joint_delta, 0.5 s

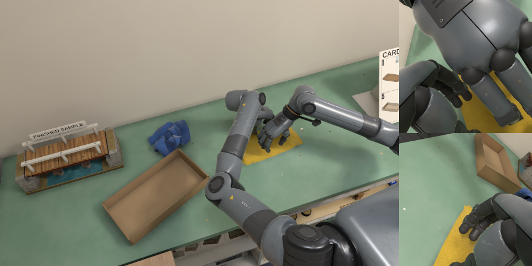R joints 41 33 -38 100 76 -78 -36, 539 -15 46, -1 0 -100, 0 100 0, 43, tips 17 17 123, 26 76 125, 6 76 124, -15 77 121. L joints 59 26 -46 72 85 -72 -47, 626 -13 44, 0 0 -100, 1 100 0, 43, tips 17 -17 123, 26 -76 125, 6 -76 124, -15 -77 121. Torso joints 656. Camera -50 464 1027, 60 -19 -77, -38 -92 -7

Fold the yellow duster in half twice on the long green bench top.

R492492488482492515480499t500500500i500500500m500500500r500500500 L490489494485492515488499t500500500i500500500m500500500r500500500
